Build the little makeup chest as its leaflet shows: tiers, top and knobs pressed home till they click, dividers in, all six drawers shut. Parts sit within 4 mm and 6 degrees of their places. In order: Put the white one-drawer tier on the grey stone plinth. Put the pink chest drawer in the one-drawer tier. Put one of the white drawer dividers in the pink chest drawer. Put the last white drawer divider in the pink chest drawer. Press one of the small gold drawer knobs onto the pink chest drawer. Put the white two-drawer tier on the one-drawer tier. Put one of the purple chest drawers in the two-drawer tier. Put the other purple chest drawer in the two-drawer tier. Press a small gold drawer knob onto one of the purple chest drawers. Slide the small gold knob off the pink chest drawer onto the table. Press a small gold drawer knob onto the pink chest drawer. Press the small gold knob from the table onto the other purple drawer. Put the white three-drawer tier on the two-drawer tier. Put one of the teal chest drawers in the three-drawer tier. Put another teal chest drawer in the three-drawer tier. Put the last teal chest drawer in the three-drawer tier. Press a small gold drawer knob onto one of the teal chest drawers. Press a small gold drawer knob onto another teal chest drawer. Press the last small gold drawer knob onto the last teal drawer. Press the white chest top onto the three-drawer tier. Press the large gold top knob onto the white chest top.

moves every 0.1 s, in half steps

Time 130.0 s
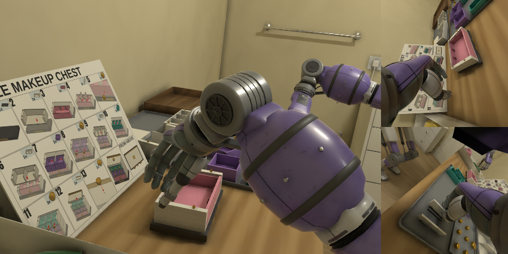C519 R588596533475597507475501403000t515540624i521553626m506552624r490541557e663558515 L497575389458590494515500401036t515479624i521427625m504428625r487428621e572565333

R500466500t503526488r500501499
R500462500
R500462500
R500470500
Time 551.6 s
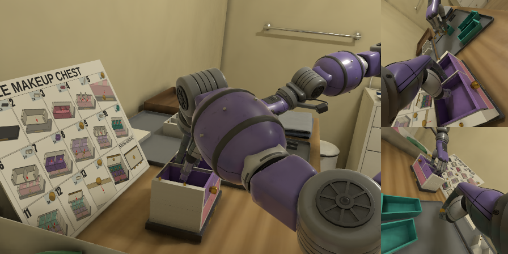C519 R545584479463593499419467452002t515535625i516560626m507545563r490542557e646530527 L507584429475597506476500403030t515476625i521431625m504431625r487430622e548557344

R489502440523478516500
R490502438523478516500
R489502440523478516500e456506496
R491502440523478516500
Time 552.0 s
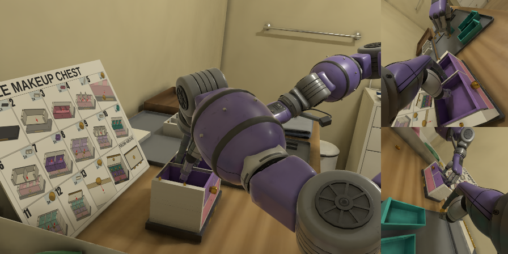C519 R542585466453588508432469434002t515535625i516560626m507545563r490542557e638531526 L507584429475597506476500403030t515476625i521431625m504431625r487430622e548557344

R491500442523480516500
R490502438524478514500
R487508440524478514500
R488510438525478516500
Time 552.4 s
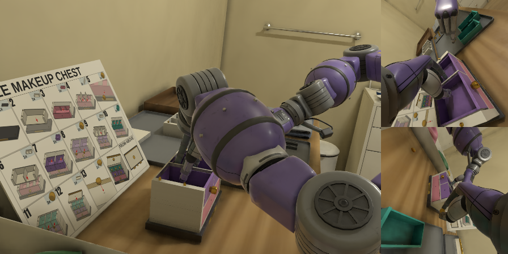C519 R539585454442580515446476419002t515535625i516560626m507545563r490542557e627534524 L507584429475597506476500403030t515476625i521431625m504431625r487430622e548557344

R488514438525478516500
R486516437523478516500
R482522434524478514500e433516468
R481528430524478514500
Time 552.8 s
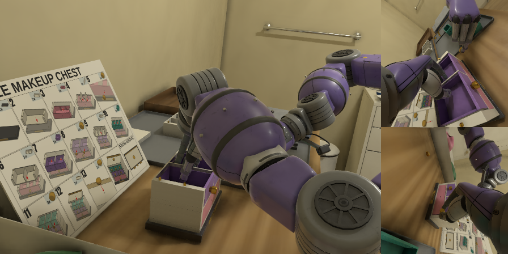C519 R535589440431570518463486408002t515535625i516560626m507545563r490542557e613538518 L507584429475597506476500403030t515476625i521431625m504431625r487430622e548557344

R483530430521478515500
R484532435521480515500t502508497m500500501e439520455
R481528442520482513500t502507498
R478520452516486510500
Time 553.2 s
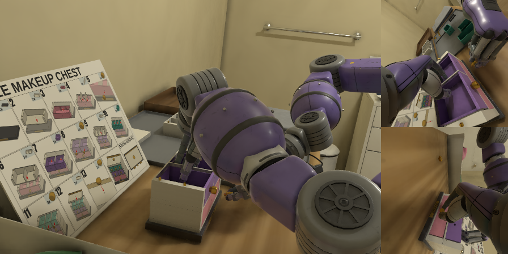C519 R531595426422560517477498403002t516535624i516560626m507544564r490542557e600542509 L507584429475597506476500403030t515476625i521431625m504431625r487430622e548557344

R481512467509492504500
R482506479503496503500
R484502490t500507498
R489502493
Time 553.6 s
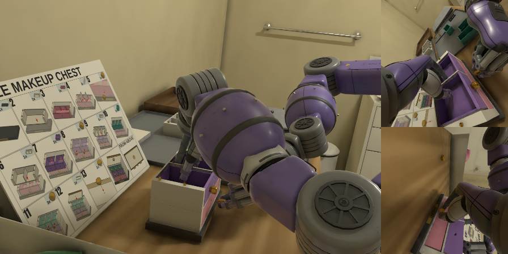C519 R527596422420558517479500402002t516535624i516560626m507544564r490542557e595543505 L507584429475597506476500403030t515476625i521431625m504431625r487430622e548557344

hold
hold
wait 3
R498500500
R494500501
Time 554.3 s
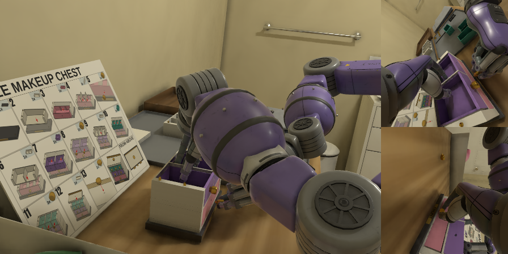C519 R527596422420558517480500402002t515535624i516560626m507544564r490542557e594543504 L507584429475597506476500403030t515476625i521431625m504431625r487430622e548557344

R491500502
R493498503
R495498503
hold
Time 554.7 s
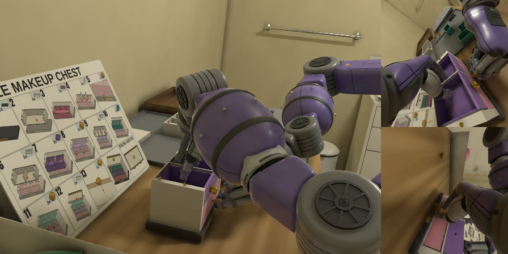C519 R525596423420558517480500402002t515535624i516560626m507544564r490542557e594543504 L507584429475597506476500403030t515476625i521431625m504431625r487430622e548557344

hold
hold
hold
hold
R500500502
R498500501
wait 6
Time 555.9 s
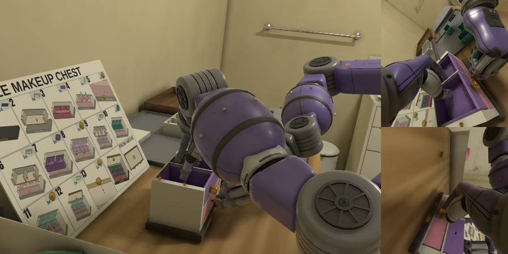C519 R525596423420558517480500402002t515535624i516560626m507544564r490542557e594543504 L507584429475597506476500403030t515476625i521431625m504431625r487430622e548557344

R500500502
hold
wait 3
R498498501
hold
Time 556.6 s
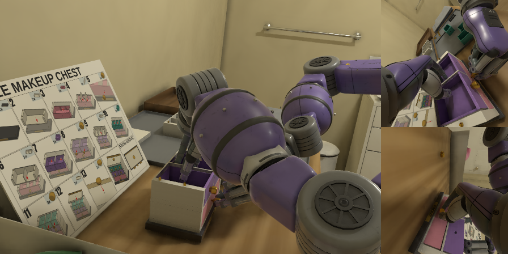C519 R525596423420558517480500402002t515535624i516560626m507544564r490542557e594542504 L507584429475597506476500403030t515476625i521431625m504431625r487430622e548557344

R496500501
hold
R496500501
hold
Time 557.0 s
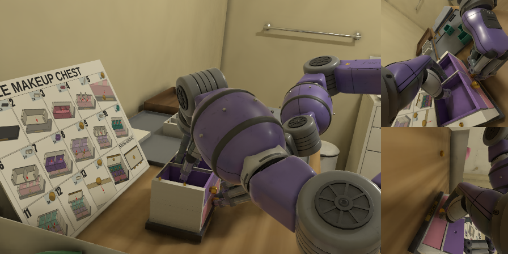C519 R524596423420558517480500402002t515535624i516560626m507544564r490542557e594542504 L507584429475597506476500403030t515476625i521431625m504431625r487430622e548557344

hold
hold
hold
hold
L500504500
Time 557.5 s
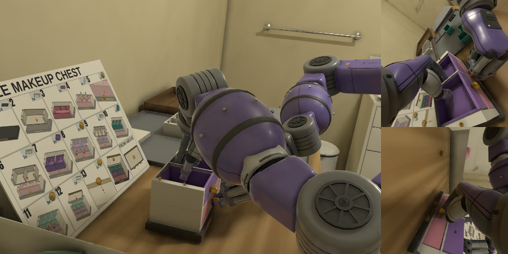C519 R524596423420558517480500402002t516535624i516560626m507544564r490542557e594542504 L507584429475597506476500403030t515476625i521431625m504431625r487430622e548557344

Rt500507498i502491497 L500506500
Rm500500499 L500508500
Rr500501499 L500506500
Rt500508498i501491497 L500504500
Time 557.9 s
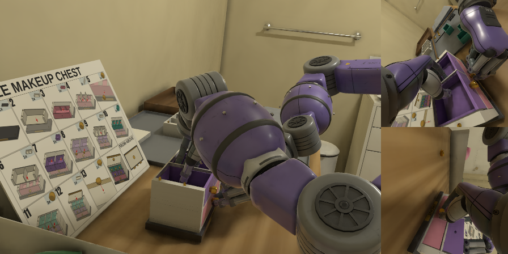C519 R524596423420558517480500402002t516535624i516559625m507544563r490543556e594542504 L507585429475597506476500403030t515476625i521431625m504431625r487430622e548558344

hold
Rt500509497
Ri501490497m500501499
hold
